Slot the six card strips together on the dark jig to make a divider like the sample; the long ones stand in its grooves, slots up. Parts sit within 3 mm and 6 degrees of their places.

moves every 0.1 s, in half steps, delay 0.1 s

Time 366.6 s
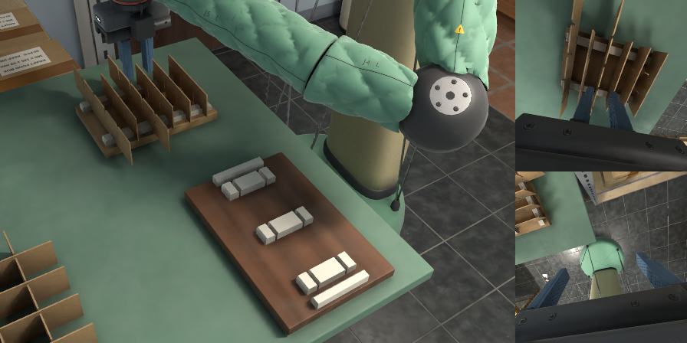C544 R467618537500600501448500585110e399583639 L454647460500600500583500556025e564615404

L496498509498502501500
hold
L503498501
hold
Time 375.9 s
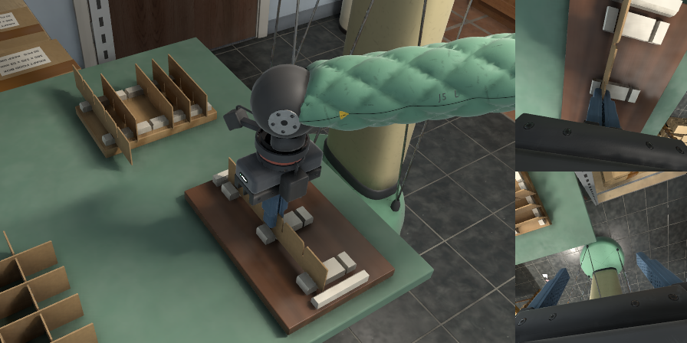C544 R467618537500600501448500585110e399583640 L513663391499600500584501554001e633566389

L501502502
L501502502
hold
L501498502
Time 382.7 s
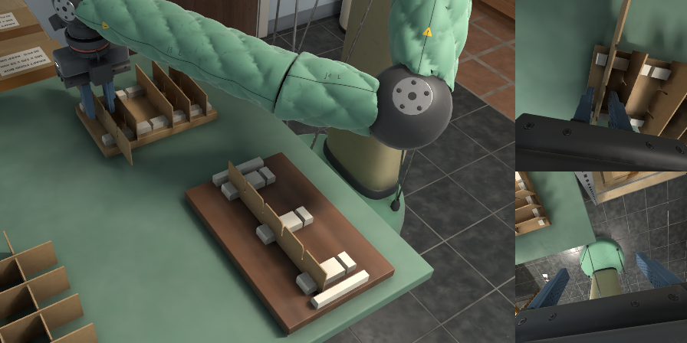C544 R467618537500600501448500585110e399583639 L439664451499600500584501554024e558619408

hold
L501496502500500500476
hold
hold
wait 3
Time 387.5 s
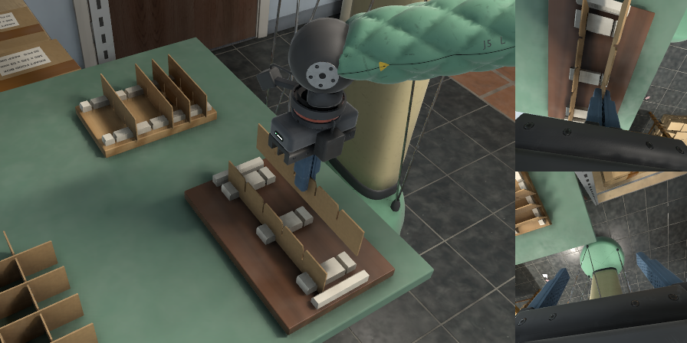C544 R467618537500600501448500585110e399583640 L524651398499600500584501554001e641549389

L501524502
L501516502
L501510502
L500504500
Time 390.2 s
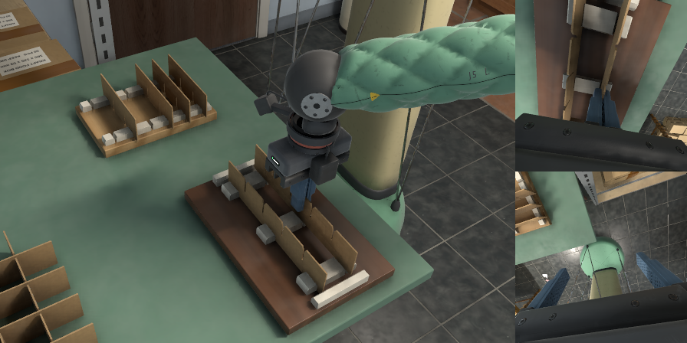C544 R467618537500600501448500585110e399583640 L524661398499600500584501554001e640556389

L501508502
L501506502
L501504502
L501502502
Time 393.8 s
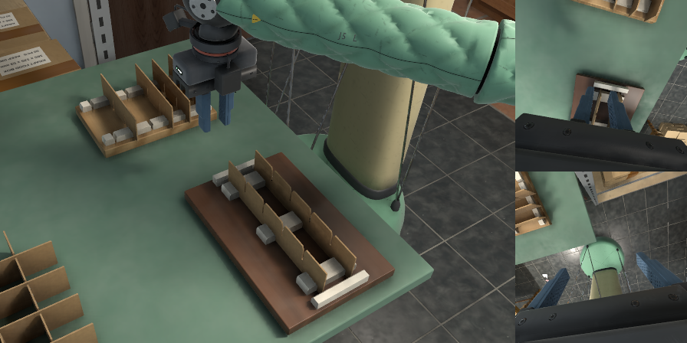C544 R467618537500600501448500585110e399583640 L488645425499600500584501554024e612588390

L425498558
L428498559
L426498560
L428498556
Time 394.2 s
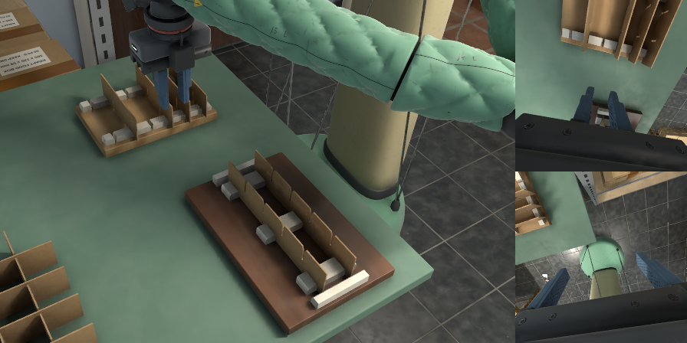C544 R467618537500600501448500585110e399583639 L469645439499600500584500554024e586605395

L434498553
L434498551
L436500550
L444510543
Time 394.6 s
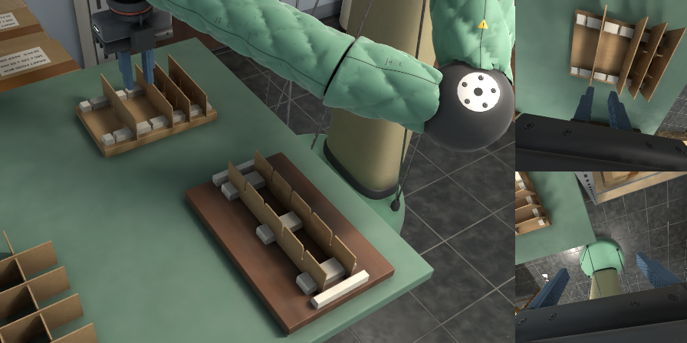C544 R467618537500600501448500585110e399583639 L456645449500600500584500554024e572610400

L450522537
L467538528
L484544516
L495546507
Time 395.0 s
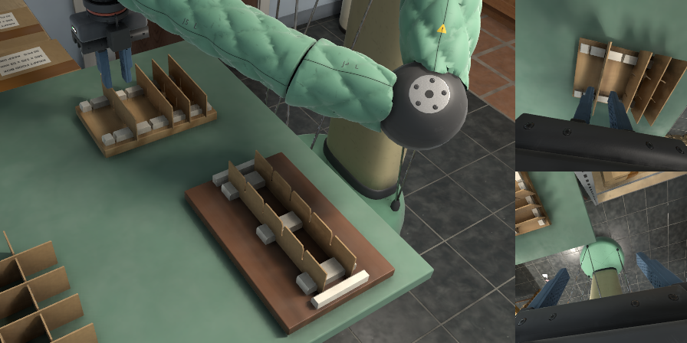C544 R467618537500600501448500585110e399583639 L446652456500600500584500554024e561616405

L500542500
L502534499
L500526500
L500518500
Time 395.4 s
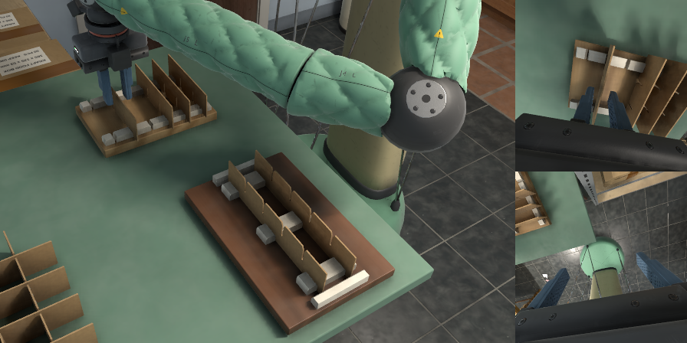C544 R467618537500600501448500585110e399583639 L446662456499600500584501554024e562619408

L500512500
L501508502
hold
hold
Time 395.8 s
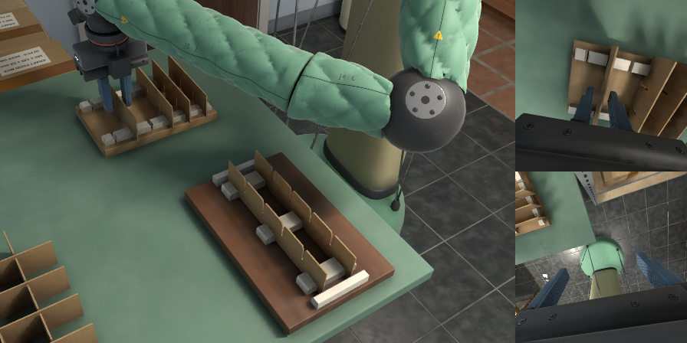C544 R467618537500600501448500585110e399583639 L445664456499600500584501554024e562620408

L503498501
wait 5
L503498501
hold
hold
hold
L501498502500500500476
hold
hold
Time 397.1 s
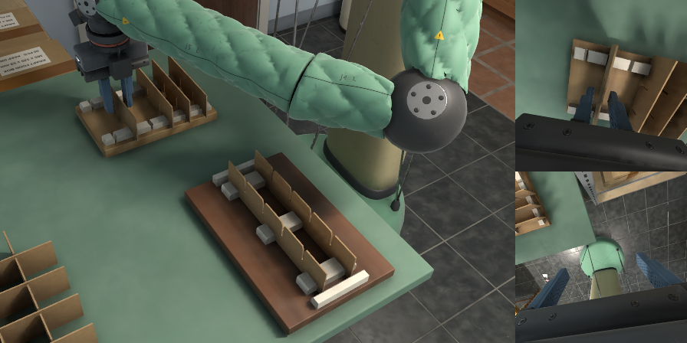C544 R467618537500600501448500585110e399583639 L446664456499600500584501554024e563620408

hold
hold
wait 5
L503496501
L501494502
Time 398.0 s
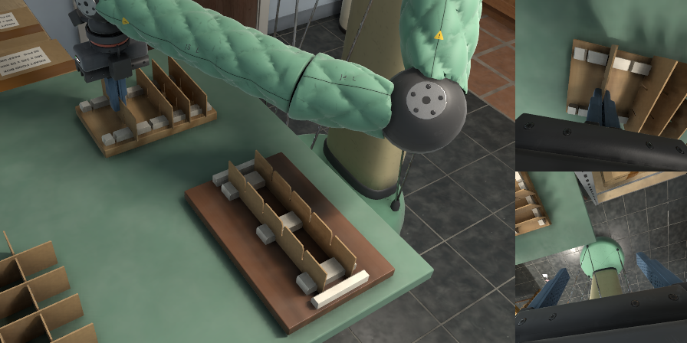C544 R467618537500600501448500585110e399583639 L446664456499600500584501554001e563620408

L501490502
L501486502
L501482502
L500478500
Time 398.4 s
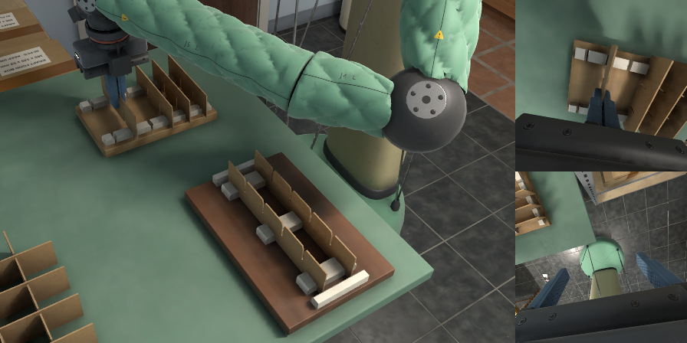C544 R467618537500600501448500585110e399583639 L446662456499600500584501554001e562619408

L500470500
L501464502
L501456502
L504452503
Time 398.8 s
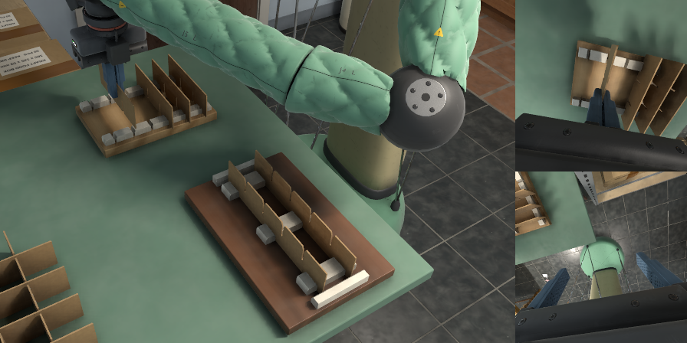C544 R467618537500600501448500585110e399583639 L446656456499600500584501554001e561618407

L504446500
L509444495500496500500e486468478
L521446484500486500500e501452465
L535456469500478500500e524462468
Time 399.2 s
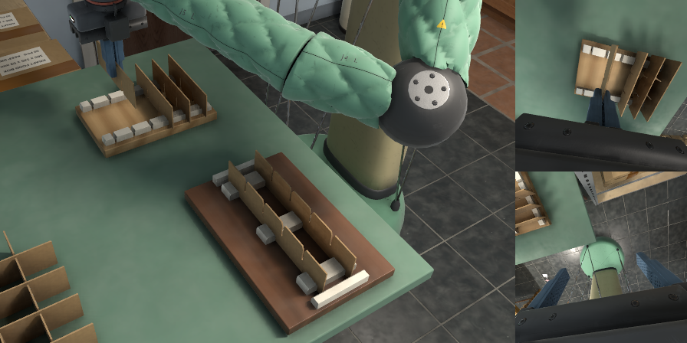C544 R467618537500600501448500585110e399583639 L447645455499600500583501556001e560613404

L547472457502472499500
L555488451502470499500
L557496447500470500500
L561500445500468500500
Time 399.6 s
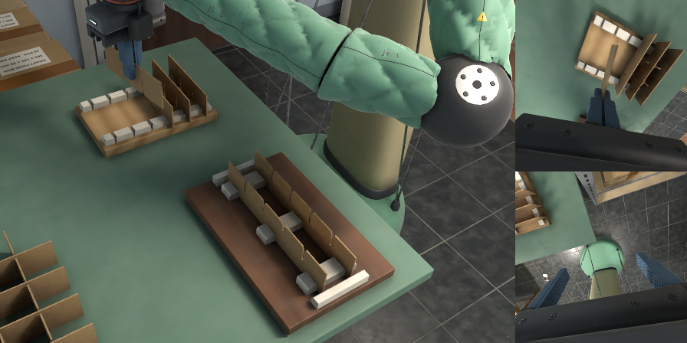C544 R467618537500600501448500585110e399583639 L459640444499600500567501575001e574606396

L564500443500466500500
L564498443499466498500
L566496442499466498500
L569494443500464500500
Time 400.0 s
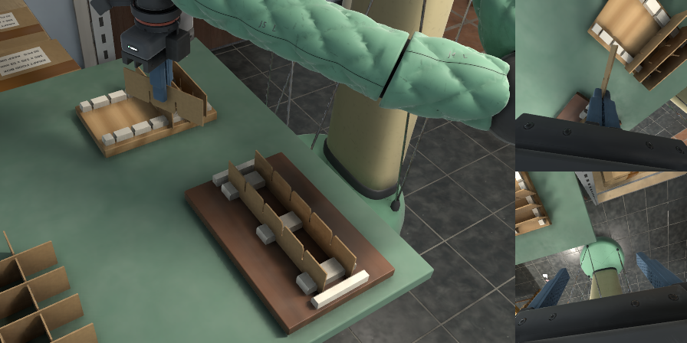C544 R467618537500600501448500585110e399583639 L471641432500600500548500588001e588602394

L570496445500464500500
L569498443499464498500
L567496444500466500500
L565496445500466500500
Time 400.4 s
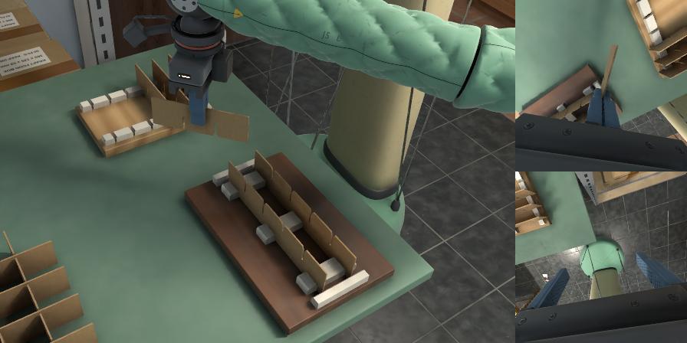C544 R467618537500600501448500585110e399583640 L488640417500600500519500598001e612589390

L568496441499464498500
L569496443500466500500
L567496444500468500500e563446501
L565496445500466500500e557446503
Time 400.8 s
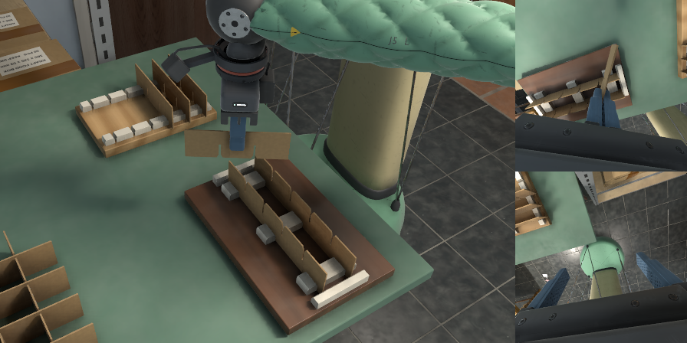C544 R467618537500600501448500585110e399583640 L501640405500600500496500600001e624578389

L562498447500468500500
L557496450499470498500
L553496452499472498500
L550496454498474501500
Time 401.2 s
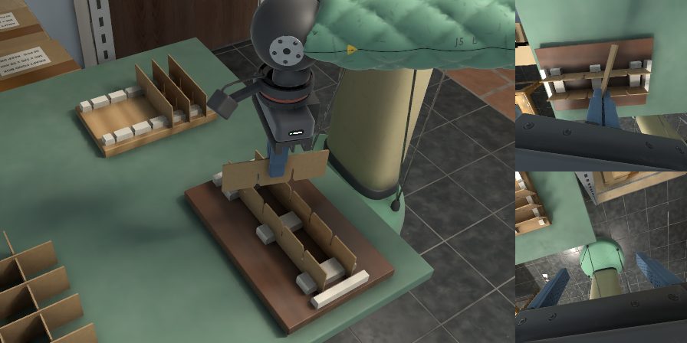C544 R467618537500600501448500585110e399583640 L514640393501600500472500596001e637562389

L548498459498476501500
L545502466500478500500
L540506469500478500500
L537512472500480500500
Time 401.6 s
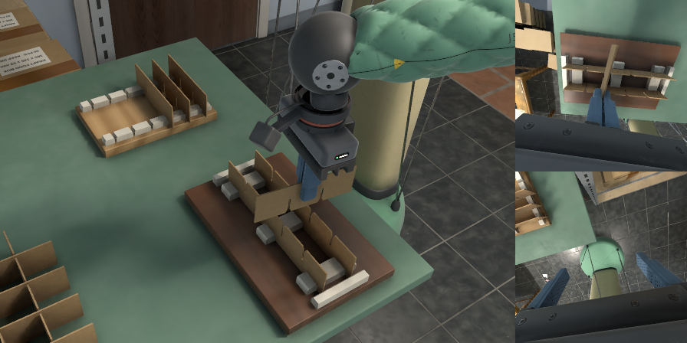C544 R467618537500600501448500585110e399583640 L523641383500600499455501589001e643546389

L528516480500486500500
L520520487500490500500
L510520494
L505518497
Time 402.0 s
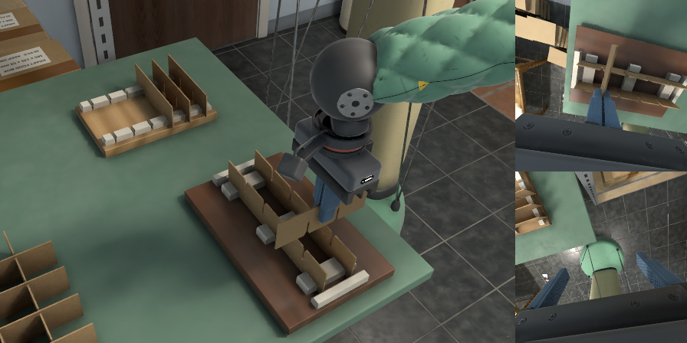C544 R467618537500600501448500585110e399583640 L529646379500600500446500584001e644539390

L503512501
L502508503
L502504503
L501500502
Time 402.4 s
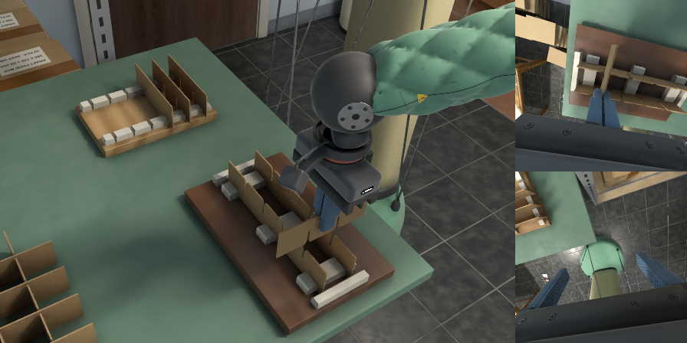C544 R467618537500600501448500585110e399583640 L529649378500600500446500584001e644541390

L499498503
hold
hold
L501496502
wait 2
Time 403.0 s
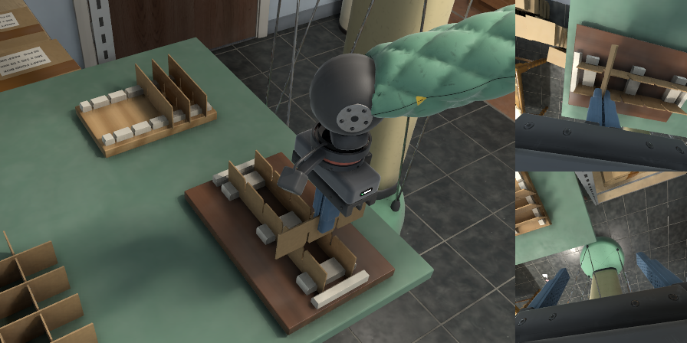C544 R467618537500600501448500585110e399583640 L529650378500600500446500584001e644542390

hold
L501498502
L501500502
L501502502500498500500
L499502503
L499502503
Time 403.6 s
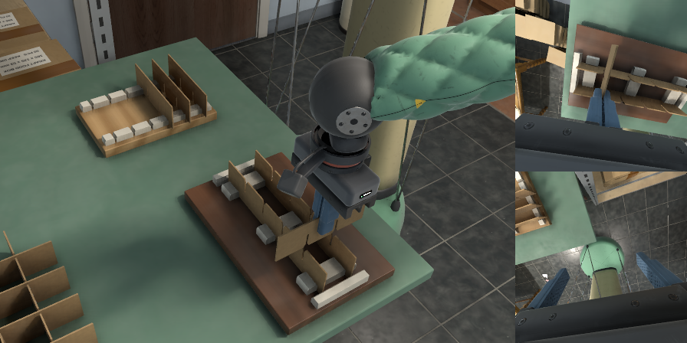C544 R467618537500600501448500585110e399583640 L529651378500600500445500584001e644543390

L501504502
L502506503
L502506503
L501506502
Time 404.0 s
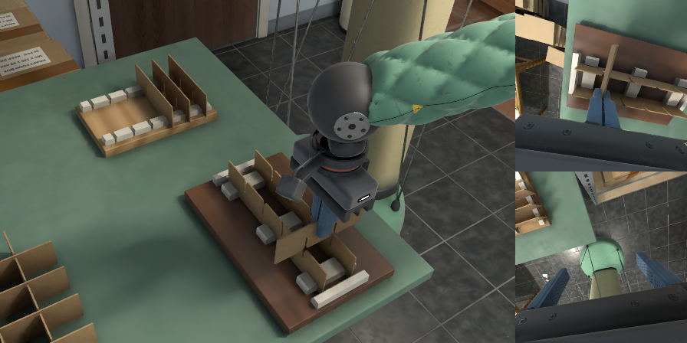C544 R467618537500600501448500585110e399583640 L528652378500600500445500584001e644545390

L501506502
L499506503
L501508502
L501508502
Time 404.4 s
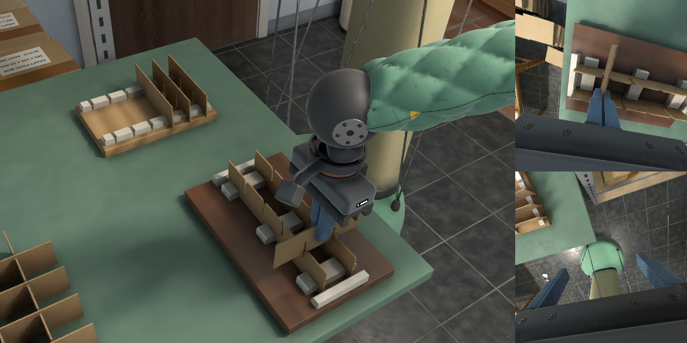C544 R467618537500600501448500585110e399583640 L528655378500600500445500584001e644547390

L501506502
L501504502
L502506503
L500508504
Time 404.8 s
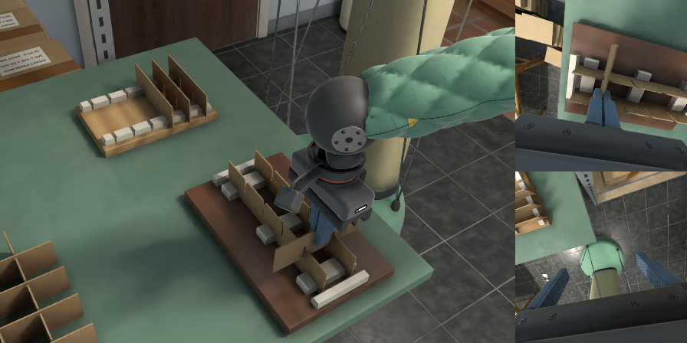C544 R467618537500600501448500585110e399583640 L528657378500600500445500584001e643549390

L502508503
L501508502
L501508502
L499508503
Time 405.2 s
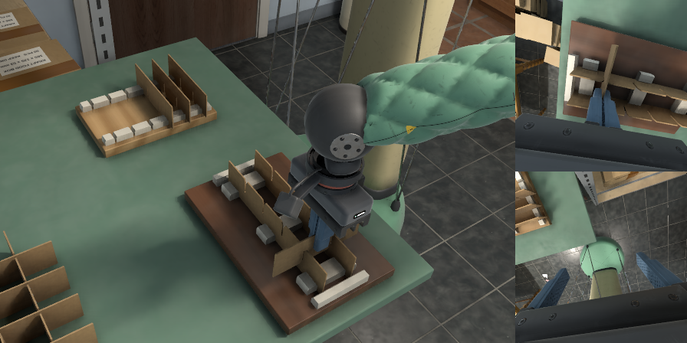C544 R467618537500600501448500585110e399583640 L528659378500600500445500584001e643551390

L501506502
L501506502
L501508502
L501508502
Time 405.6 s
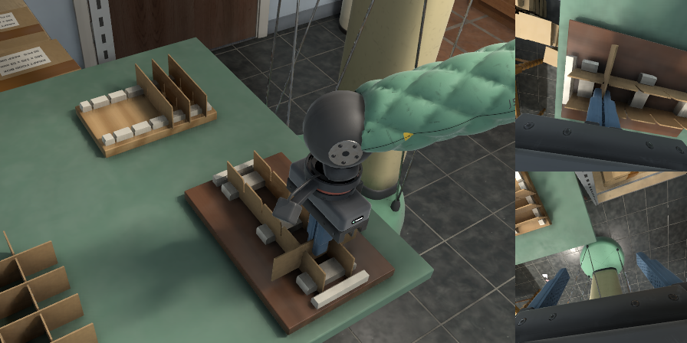C544 R467618537500600501448500585110e399583640 L528662378500600500445500584001e643553390

L503506501
L502504503
L502502503
L501500502
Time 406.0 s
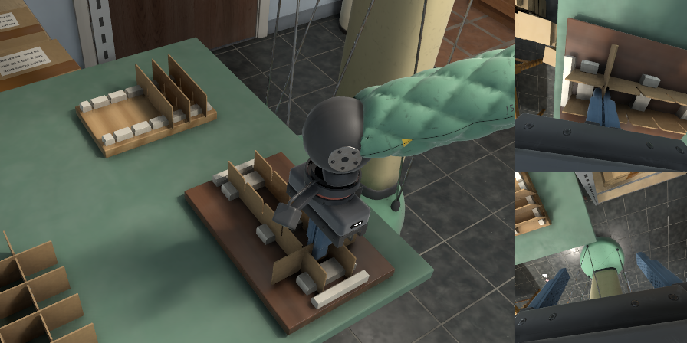C544 R467618537500600501448500585110e399583640 L528664378500600500445500584001e643554391

L501500502
hold
hold
L502500503
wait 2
L502500503499500498523
L501498502
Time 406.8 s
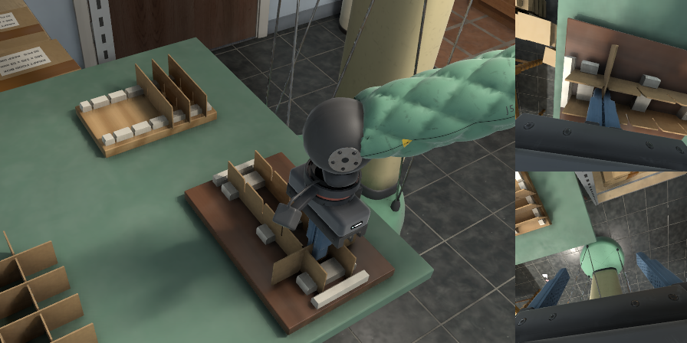C544 R467618537500600501448500585110e399583640 L528664378500600500445500584001e643555391

L501496502500500500500
hold
L502494503
hold
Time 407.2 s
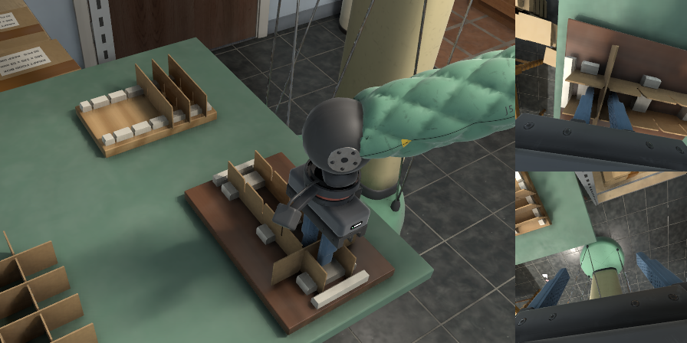C544 R467618537500600501448500585110e399583640 L528664378500600499445501584024e643555391

L502492503
L502492503
L501490502
L501486502
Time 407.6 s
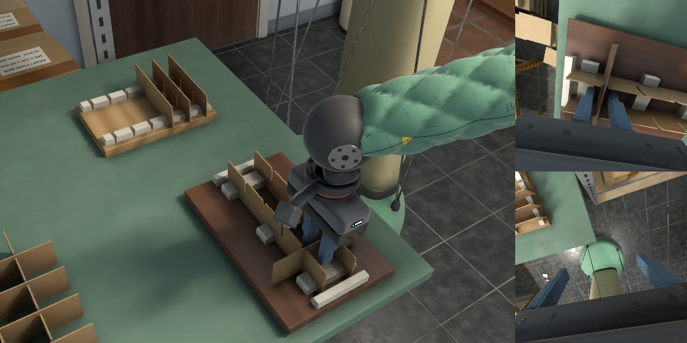C544 R467618537500600501448500585110e399583640 L528663378500600499445501584024e643554391

L501480502
L501474502
L501468502
L502464503
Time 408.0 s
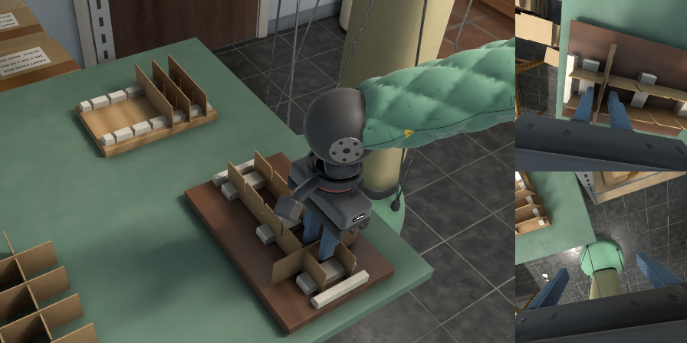C544 R467618537500600501448500585110e399583640 L528660378500600499445501584024e643551390

L499458507500506500500
L496452509500512500500
L488454520500518500500
L479458532500522500500
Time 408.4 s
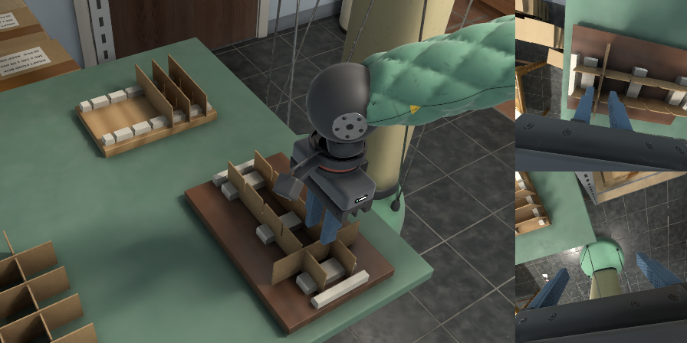C544 R467618537500600501448500585110e399583640 L528652379500600499449501586024e644545390

L469470543500524500500
L459480553500526500500
L456492557500528500500
L454496560500530500500
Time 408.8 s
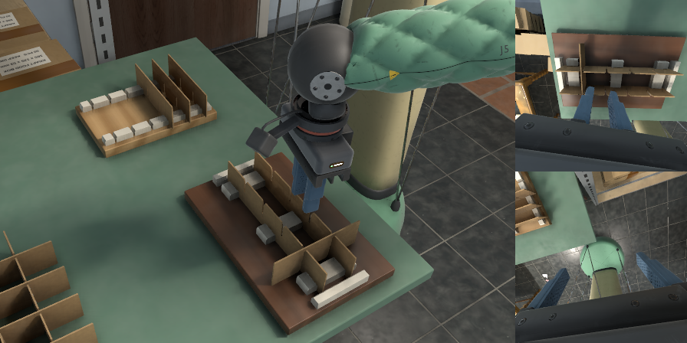C544 R467618537500600501448500585110e399583640 L521645388500600499465501594024e642551390

L453498563500530500500
L449496568500532500500
L445496570500534500500
L446498567500534500500
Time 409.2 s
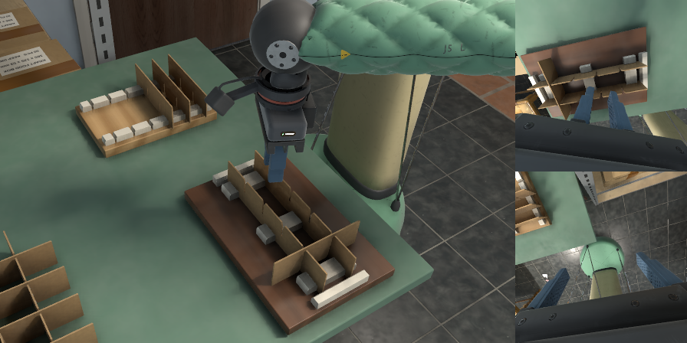C544 R467618537500600501448500585110e399583640 L510645401500600499489500599024e635569390

L445498570500534500500
L448500571500534500500
L444500575500536500500
L443498573498536501500
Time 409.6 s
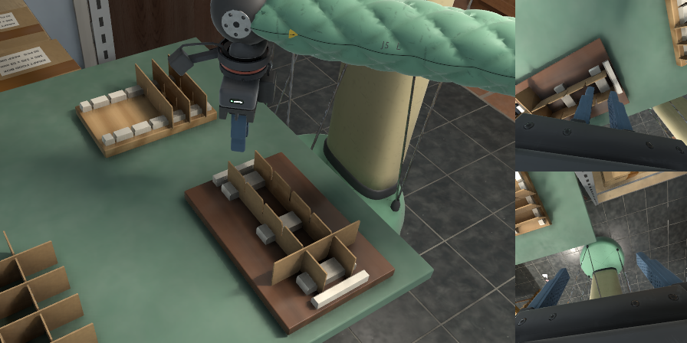C544 R467618537500600501448500585110e399583640 L498645417500600500516500599024e622586392

L444496575498536501500
L446496576500536500500
L448496571500534500500
L446494572500534500500
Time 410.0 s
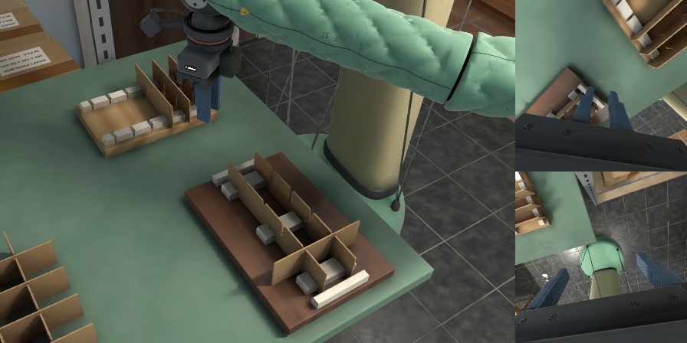C544 R467618537500600501448500585110e399583640 L486645433500600499543501590024e606599394

L443494571500534500500
L445496570501534502500
L449498565501532502500
L452500561500530500500
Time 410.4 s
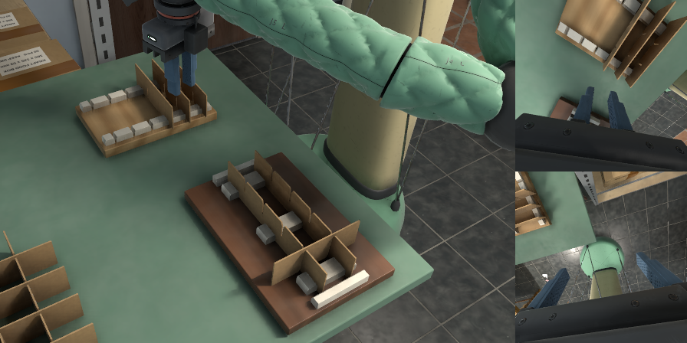C544 R467618537500600501448500585110e399583639 L474645448499600500564501576024e588608398

L455504559500528500500
L461510557500526500500
L467524548500522500500
L475532533500516500500
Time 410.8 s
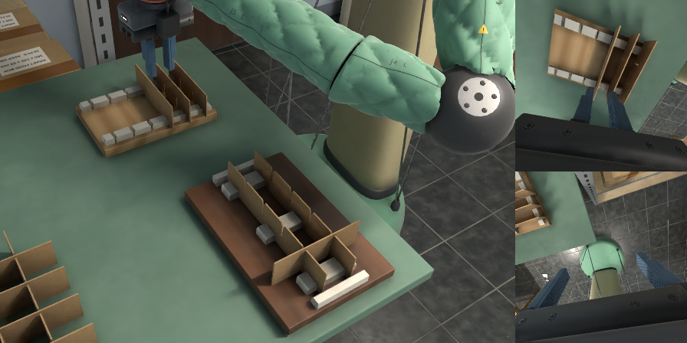C544 R467618537500600501448500585110e399583639 L464647461500600500580500560024e573614402

L487540521
L498544508
L503540501
L502532499
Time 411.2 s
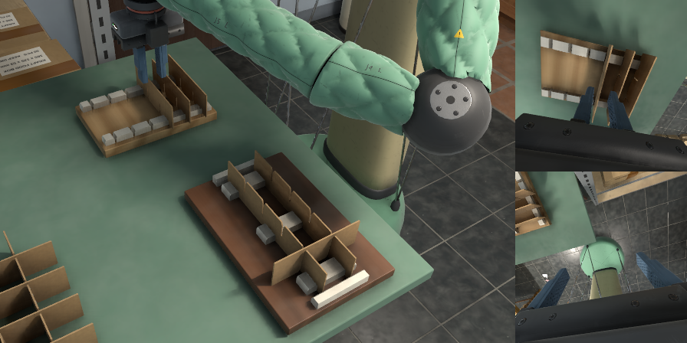C544 R467618537500600501448500585110e399583639 L460656466500600500584500555024e569617405

L501528502
L502522503
L501516502
L501510502
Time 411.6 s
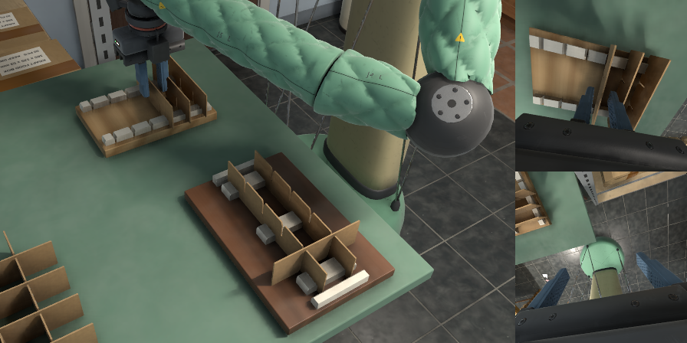C544 R467618537500600501448500585110e399583639 L460663466500600500584500555024e571619406

L501504502
L502502499
hold
L501498502
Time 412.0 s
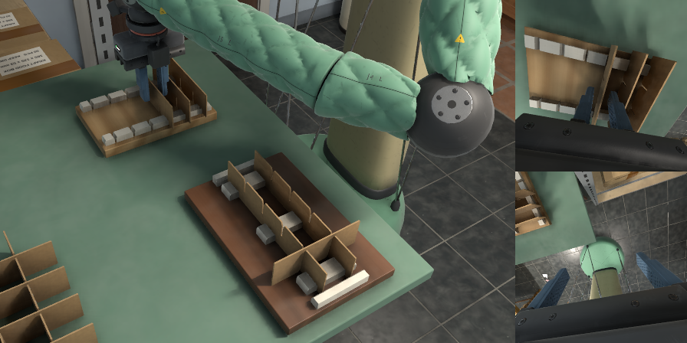C544 R467618537500600501448500585110e399583639 L460665465500600500584500555024e571620407

hold
hold
L501496502500502500476
hold
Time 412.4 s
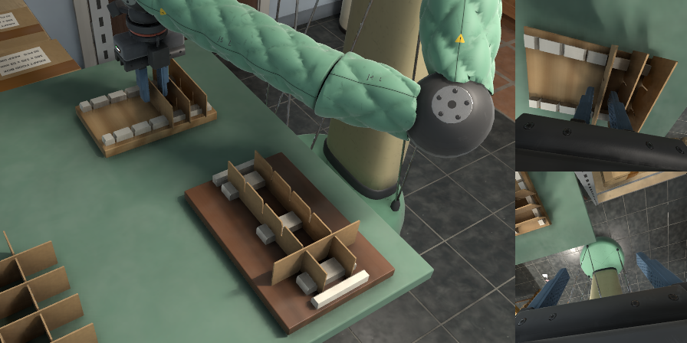C544 R467618537500600501448500585110e399583639 L460665466500600500584500555024e571620407

hold
L502498499
hold
hold
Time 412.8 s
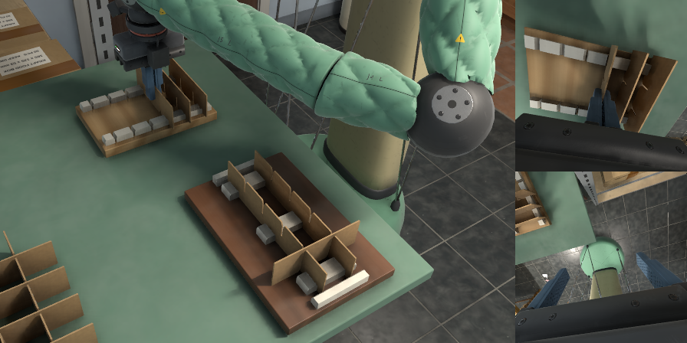C544 R467618537500600501448500585110e399583639 L460665465500600500584500554001e571619407

L501498502
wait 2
L501496502
hold
L501492502
L502488503
L501484502
L501480502
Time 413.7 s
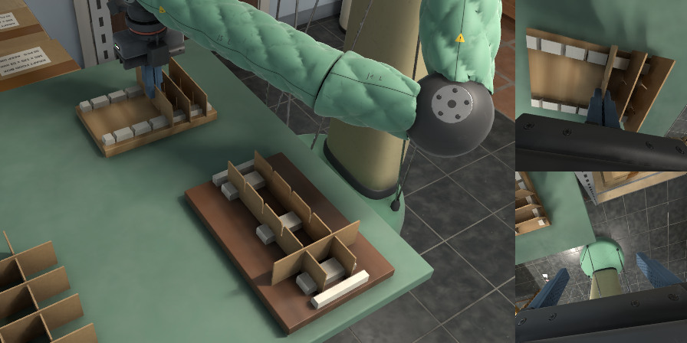C544 R467618537500600501448500585110e399583639 L460663465500600500584500554001e571619406

L501476502
L501472502
L501466502
L501462502
